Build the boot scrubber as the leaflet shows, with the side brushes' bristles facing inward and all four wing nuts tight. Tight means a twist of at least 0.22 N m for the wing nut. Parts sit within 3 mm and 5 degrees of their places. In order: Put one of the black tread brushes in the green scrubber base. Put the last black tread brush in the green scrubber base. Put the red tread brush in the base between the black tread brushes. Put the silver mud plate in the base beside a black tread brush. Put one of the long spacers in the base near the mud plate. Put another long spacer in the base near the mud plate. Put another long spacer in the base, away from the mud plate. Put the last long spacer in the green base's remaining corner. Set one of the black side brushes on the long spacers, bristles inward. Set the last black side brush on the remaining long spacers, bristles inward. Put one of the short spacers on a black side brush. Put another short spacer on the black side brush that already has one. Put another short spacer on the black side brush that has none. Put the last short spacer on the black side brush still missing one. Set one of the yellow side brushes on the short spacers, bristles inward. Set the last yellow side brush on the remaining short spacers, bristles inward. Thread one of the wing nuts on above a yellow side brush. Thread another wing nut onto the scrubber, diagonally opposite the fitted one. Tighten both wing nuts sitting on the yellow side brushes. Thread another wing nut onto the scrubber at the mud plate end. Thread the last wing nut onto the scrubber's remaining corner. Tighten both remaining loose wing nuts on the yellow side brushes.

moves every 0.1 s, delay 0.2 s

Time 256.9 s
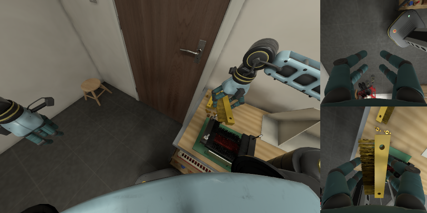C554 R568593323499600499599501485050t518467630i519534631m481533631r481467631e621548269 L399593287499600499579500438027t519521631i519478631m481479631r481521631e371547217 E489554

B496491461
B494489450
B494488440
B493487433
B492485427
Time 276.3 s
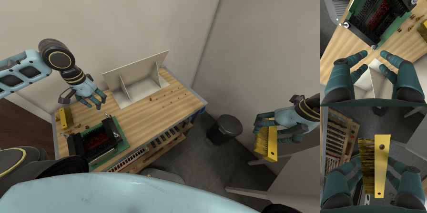C554 R598593289498600500585501448050t518467631i519533631m481533631r481467631e626548218 L427593323500600501404500529027t519522631i519479631m481478631r481521631e375546267 E511554

B494510536
B491513549
B489516560
B487519568
L499500499 B487520574
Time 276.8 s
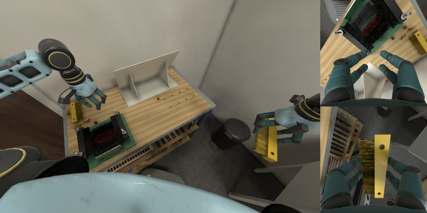C554 R597593289498600500585501448050t518467631i519533631m481533631r481467631e625548218 L427593323500600500404500529027t519522631i519479631m481478631r481521631e375546267 E511554

B486520576
B486520575
B487519571
B489517564
B490514554
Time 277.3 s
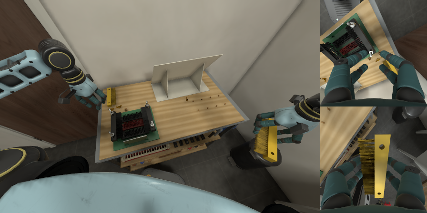C554 R598593289498600500585501448050t518467631i519533631m481533631r481467631e626548218 L427593323500600500404500529027t519522631i519479631m481478631r481521631e375546267 E511554

B492511541
B495508527
B498504513
hold
hold
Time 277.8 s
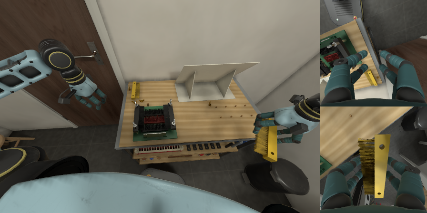C554 R598593289499600500585501448050t518467631i519533631m481533631r481467631e626548219 L427593323500600501404500529027t519522631i519479631m481478631r481521631e376546267 E511554

hold
hold
hold
hold
hold
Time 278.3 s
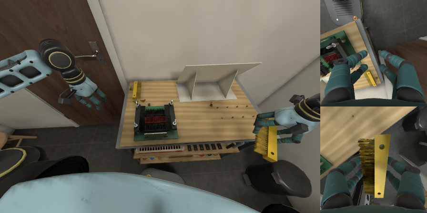C554 R598593289498600500585501448050t518467631i519533631m481533631r481467631e625548218 L427593323500600501404500529027t519522631i519479631m481478631r481521631e375546267 E511554

hold
R490500504500498500500 L504504507501499500500t500511500i500488500m500489500r500511500
R476501510500496500500 L509510517501497500500t500521500i500478500m500479500r500522500
R455504522500492500500 L516519535502495499500m500480500r500520500
R437507532500488501500 L522527552503492499500t500512500
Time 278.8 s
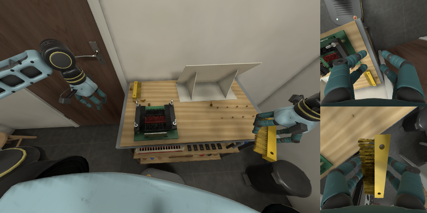C554 R596593290498600500586501448050t518467631i519533631m481533631r481467631e625548219 L428593324500600501404500528036t519527631i519474631m481474631r481526631e375547268 E511554

R424509538501485501500 L528535563504490499500
R417508540501484501500 L532539567505489499500
R414508538501484501500e471508587 L533540567506489500500
R412507536501484502500 L532539566506489500500e544529546
R412506536501484502500 L531538566506490500500
